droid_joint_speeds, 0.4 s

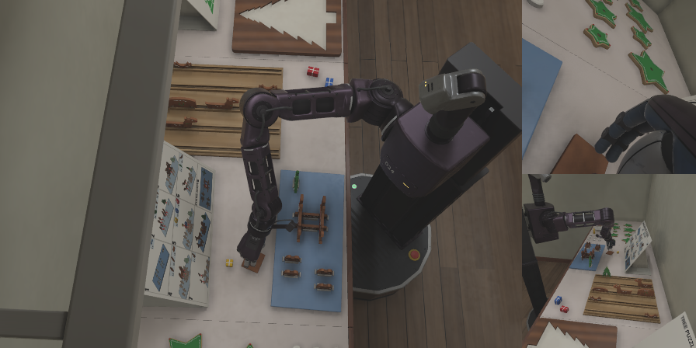R joints 103 33 -137 105 40 -30 80, 520 -96 51, -1 -3 -100, 89 46 -2, 18, tips 13 24 104, 20 55 105, 6 55 105, -8 34 55, -18 33 50. Torso joints 653. Base. Camera 702 163 1485, -23 -29 -93, -80 60 0

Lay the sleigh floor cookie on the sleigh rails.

[-0.09, 0.02, 0.06, -0.11, 0.07, 0.12, -0.21, 0.77, 0.000, 0.000, 0.000, 0.000, 0.000, 0.000, 0.000, 0.000, 0.000, 0.000, 0.000, 0.000, 0.000, 0.000, 0.000, -0.003, 0.000, 0.000, 0.000]
